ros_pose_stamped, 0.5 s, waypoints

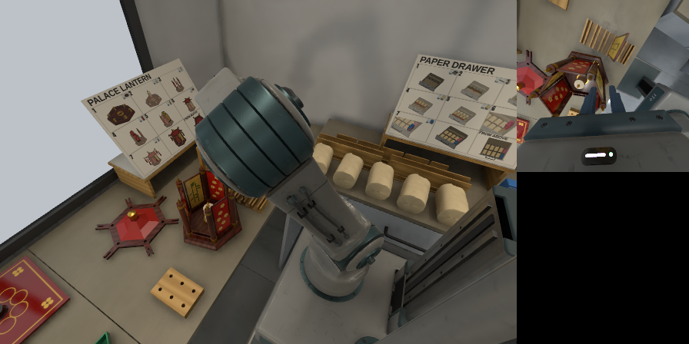R 416 -84 1037, 0 0 -100, -86 -51 0, 23. Base. Camera 101 339 1525, 34 -63 -70, -87 -49 1
pose: {position: {x: 0.4163, y: -0.0844, z: 1.0374}, orientation: {x: -0.870, y: 0.493, z: 0.001, w: 0.002}}
gripper: {position: 0.0228}
base: {forward: 0.0000, left: 0.0000, turn_left: 0.000}

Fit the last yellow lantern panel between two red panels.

pose: {position: {x: 0.4159, y: -0.1552, z: 1.0262}, orientation: {x: -0.732, y: 0.682, z: 0.002, w: 0.003}}
base: {forward: 0.0001, left: 0.0000, turn_left: 0.000}
